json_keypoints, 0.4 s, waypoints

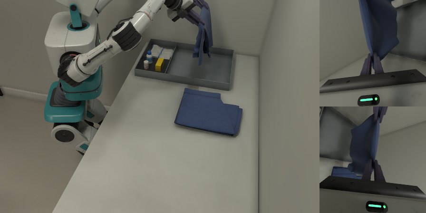R 636 -5 370, 73 17 -66, 68 -23 70, 10. L 696 170 367, 69 -13 -71, -67 24 -70, 9. Base. Camera 301 -1219 1009, 8 72 -69, 99 -11 1
{"right": {"points": [548.2, -25.9, 449.0, 626.3, -1.4, 360.0, 646.5, -8.3, 380.8]}, "left": {"points": [613.2, 185.7, 452.6, 686.1, 173.2, 356.9, 705.9, 166.1, 377.5]}, "base": [0.0, 0.0, 0.000]}

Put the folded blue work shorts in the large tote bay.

{"right": {"points": [662.0, 14.6, 383.8, 756.7, 30.4, 310.7, 770.4, 25.0, 331.8]}, "left": {"points": [733.7, 223.9, 386.4, 823.7, 202.3, 309.3, 835.3, 197.6, 327.2]}}
